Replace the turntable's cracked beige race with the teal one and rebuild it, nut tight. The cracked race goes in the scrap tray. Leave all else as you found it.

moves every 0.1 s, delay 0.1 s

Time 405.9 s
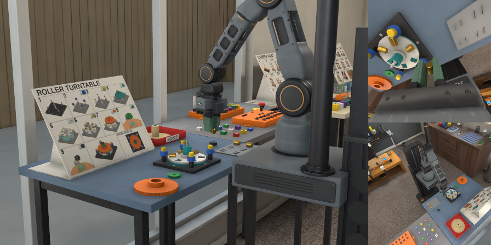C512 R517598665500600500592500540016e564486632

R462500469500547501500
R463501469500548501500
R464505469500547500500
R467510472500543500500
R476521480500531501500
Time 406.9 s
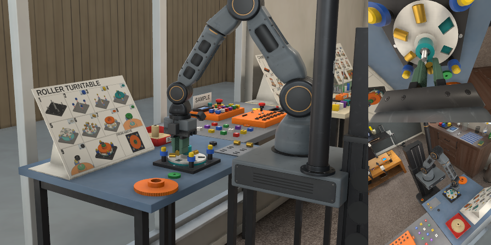C512 R495612646499600500583501444016e543495630

R500500500
hold
hold
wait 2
R500504500
R499507499
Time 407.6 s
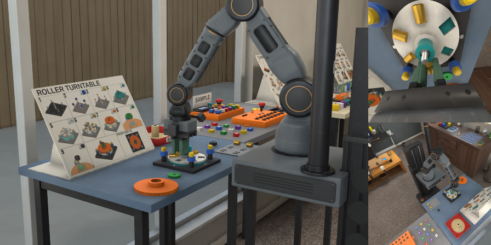C512 R495612646500600500583501444016e543495631

R499508499
R499508500
R500508500
R500506500
R501503500
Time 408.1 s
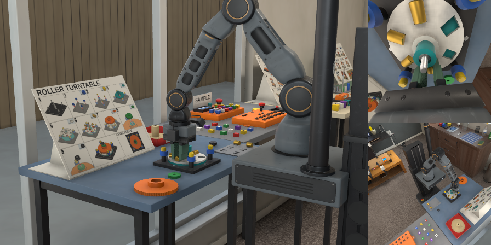C512 R494617646500600500583500444016e540497631

R500501500
R500501500
hold
hold
R500501500500500500510
R500500500500500500508
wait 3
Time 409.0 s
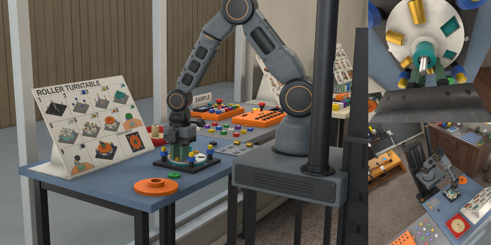C512 R494617646500600500583501444025e540497631

R500498500
R500491500
R500481500
R501468502
R503460505500497500506
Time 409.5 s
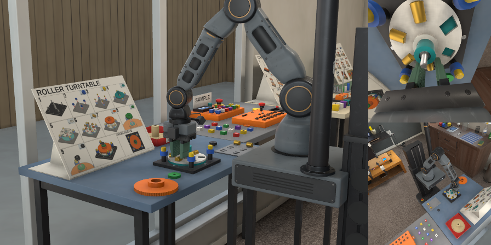C512 R495611646499600500583501445024e545493630

R511464514500491500500
R519475524499484499500
R527488535499477499500
R532496541500473500500
R534500544500471500500
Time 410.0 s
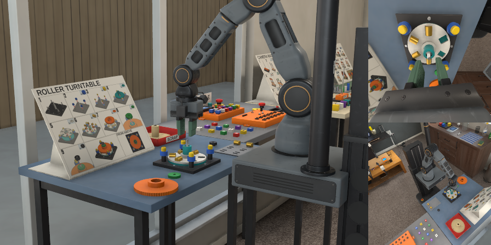C512 R504598657500600499595500468030e558488632

R534500545500470500500
R535501545500470500500
R535501544501470500500
R535501544501470500500
R535500545501470499500
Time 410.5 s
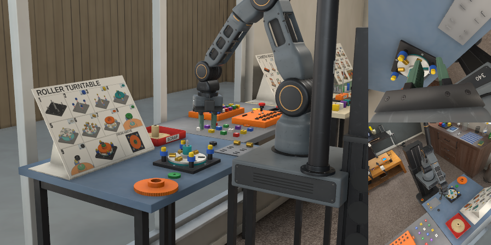C512 R522598680499600500598501522030e564488639

R535500545500471499500
R535501545500471500500
R534506544500471500500
R532513542501472500500
R526525534501477500500
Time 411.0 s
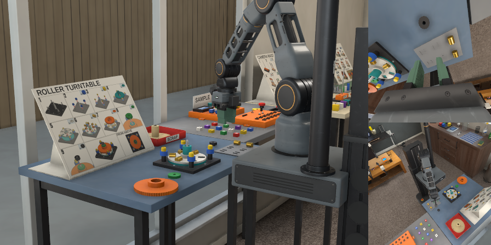C512 R540599703499600499573501568030e568491651

R519534525501484499500
R511533514501491499500
R504526506
R501514501501499500500
R500505500
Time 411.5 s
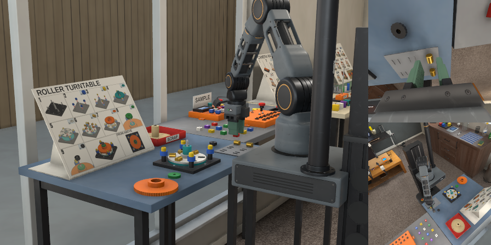C512 R547613712500600500558500582030e567498663

R500501500500500500500
hold
hold
hold
hold
R499508499
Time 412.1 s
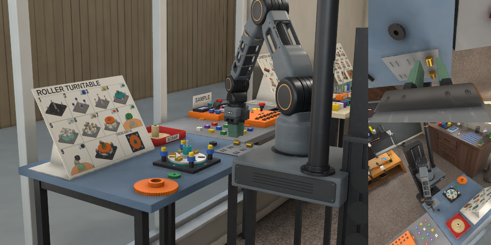C512 R547614712500600500558500582030e567499663

R499515499
R499516499
R500511499500500500470
R500506500
R500503500
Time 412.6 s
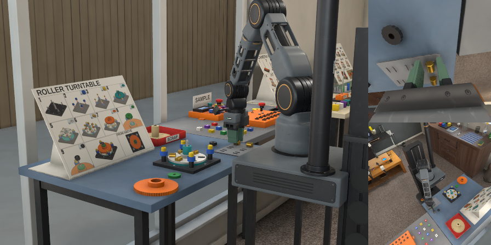C512 R547620712500600500558500582030e565502666

hold
hold
hold
hold
hold
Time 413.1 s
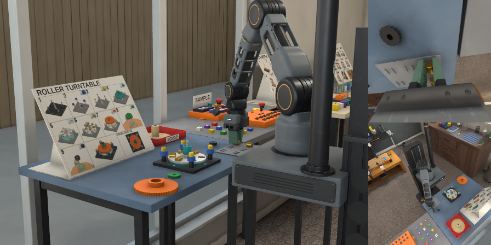C512 R547620712500600500558500582016e565502666

hold
R499494498
R497488495500499500500
R489483483500498500500
R481482470500496500500
R476482461500495500500
R474482457500494500500
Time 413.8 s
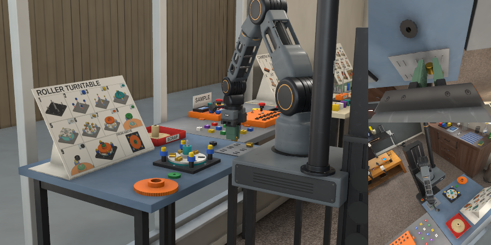C512 R541613703500600500554500584016e564495656

R473482456499494500500
R472483455499494500500
R472484455499493500500
R472486454500490500500
R471489454500486501500
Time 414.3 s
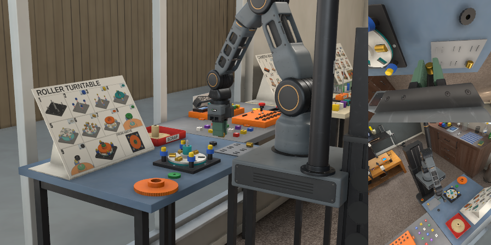C512 R527604680501600500544500590016e562488639

R471493454499483501500
R472499454499480500500
R473504457499479500500
R480512469499484500500
R488519482499490501500
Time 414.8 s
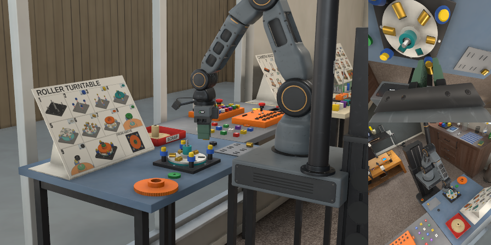C512 R512603657500600500513500599016e557488631

R495522492
R499520497
R500512500500500500500
hold
hold
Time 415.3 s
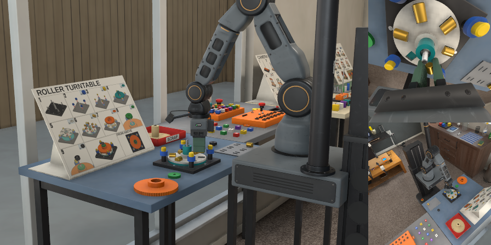C512 R510612653500600500507500600016e551491634

hold
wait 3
R501504500
R501507500
R501509501
R501508501
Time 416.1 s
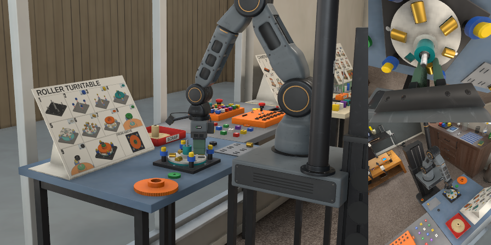C512 R511614654500600500507500600016e549492635

R501507500
R500506500
R500504500
hold
hold
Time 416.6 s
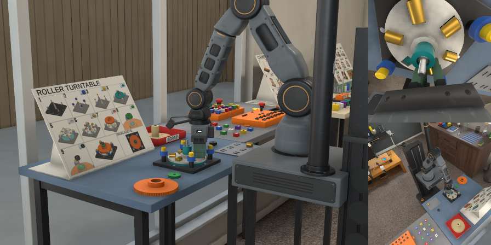C512 R511617654500600500507500600016e547493636

R500500500500500500510
R500499500500500500508
hold
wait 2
R500498500
R500492500
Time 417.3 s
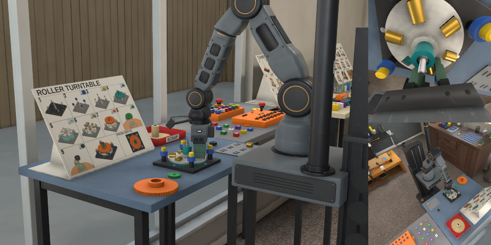C512 R511616654500600500507500600024e548493636

R500484500
R500474500
R502469502
R509474510500503500500
R517482519500506500505
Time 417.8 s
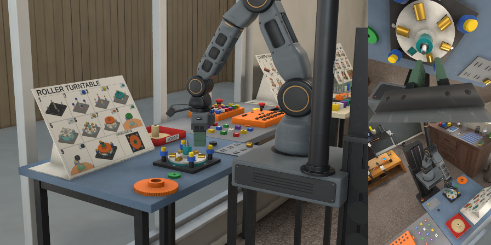C512 R512604655500600500509500600024e558488631

R526491529500509499500
R533496535500511499500
R536500539500512500500
R536500539500512500500
R536500539501512500500
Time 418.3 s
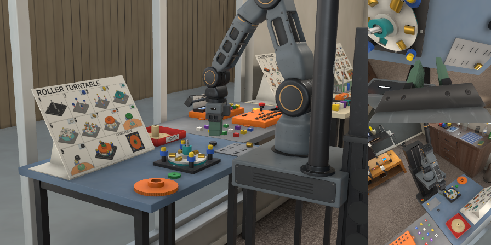C512 R529602673499600499528501596029e566486636

R536500539501512499500
R536501539501512499500
R536501540500512499500
R536504540500512500500
R534508538501511500500
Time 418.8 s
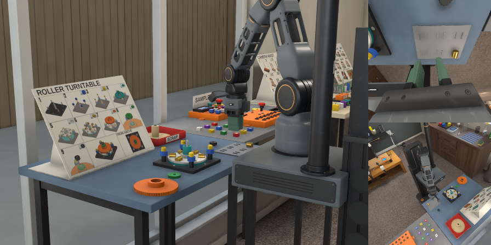C512 R548602693499600499548501588029e571488645

R529517532501509499500
R523524525501507499500
R514526516500505499500
R506521507
R501512502501501500500
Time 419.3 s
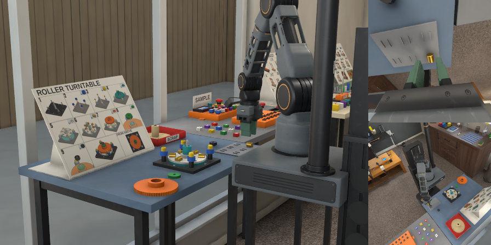C512 R558612704500600499557501582029e572494658

hold
hold
hold
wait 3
R499508499
R499515498
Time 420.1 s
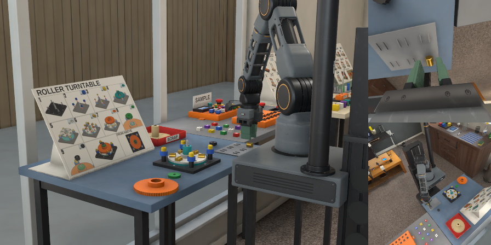C512 R558614705500600500558500582029e572495659

R499516499
R500511499500500500470
R500506500
R500503500
hold
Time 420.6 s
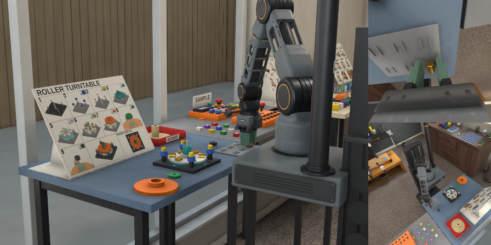C512 R558620704500600500558500582026e571498663

hold
hold
hold
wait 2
R499494499
R496488495
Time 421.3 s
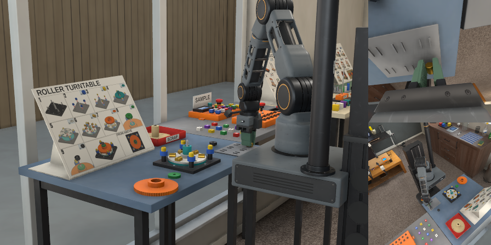C512 R558619704500600500558500582016e571497662

R487482485500502500500
R477480474500504500500
R469479466500505500500
R467480462499505500500
R466480461499505500500
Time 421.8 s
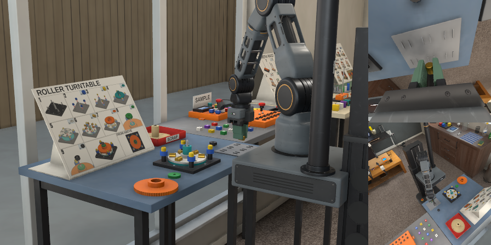C512 R546609690500600501563499578016e568490648

R466480461499505500500
R466480461500505500500
R465481461500506500500
R464485460499509500500
R464489460499511501500
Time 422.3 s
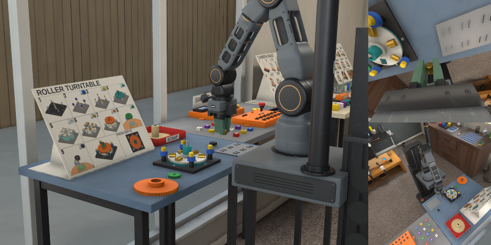C512 R527599670501600501572499570016e567485633

R463494460499513501500
R463498459500515500500
R464504460500516500500
R468510463499515501500
R477521474499511501500
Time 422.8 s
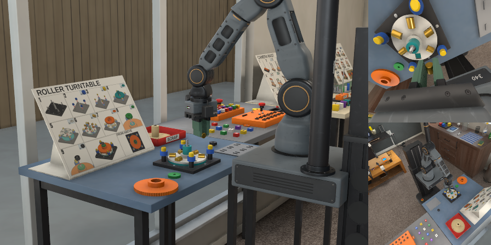C512 R509599649500600501587499549016e560486627

R486530485499506500500
R494530493
R498524498500501501500
R500513500
R500504500500500500500
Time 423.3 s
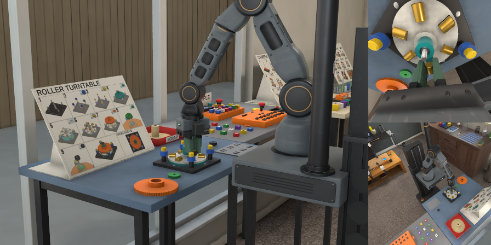C512 R505612645500600500590500544016e549491630

R500500500
hold
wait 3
R500503500
R500507499
R500509499
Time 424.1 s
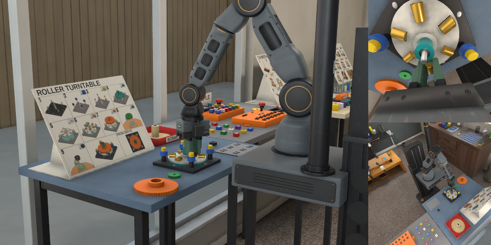C512 R505613645500600500590500544016e547492630

R499508500
R500507500
R500506500
R500503500
hold
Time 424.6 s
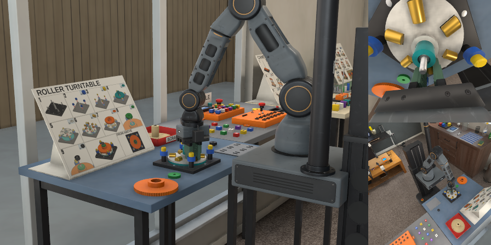C512 R505617645500600500590500544016e545494631

hold
R500501500500500500510
R500500500500500500508
hold
hold
hold
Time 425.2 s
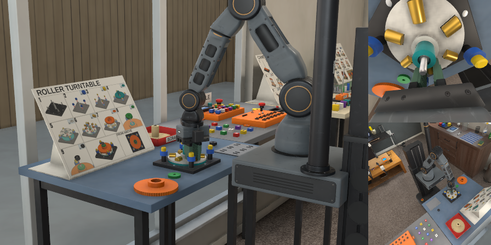C512 R505617645500600499590500544023e545494631

R500499500
R500492500
R500482500
R499470499
R498462497500497500538
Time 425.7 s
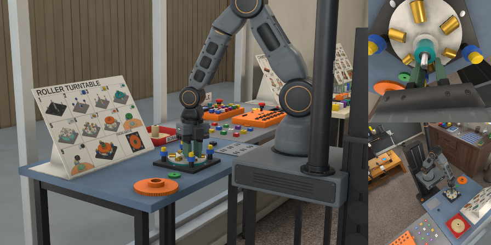C512 R505612645500600500590500544024e550490629

R493465487500490500500
R487475476500482500500
R480488464500473500500
R477496457500468500500
R475499453500465500500
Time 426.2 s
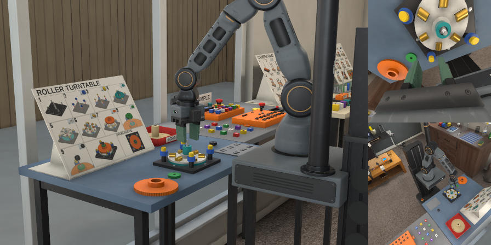C512 R499598633500600500572500569047e555487622

R475500452500464499500
R474501451499464500500
R474502452499464500500
R475506453499465500500
R477513455499467500500
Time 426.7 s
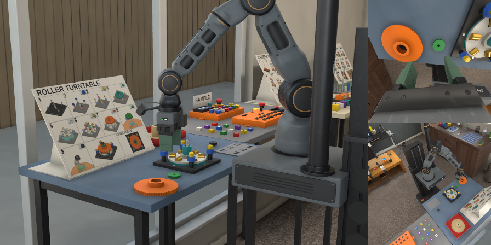C512 R485598608500600501516499599062e545492613

R481525464499473500500
R487533475499480500500
R493531486500489500500
R497524494500496501500
R499513499
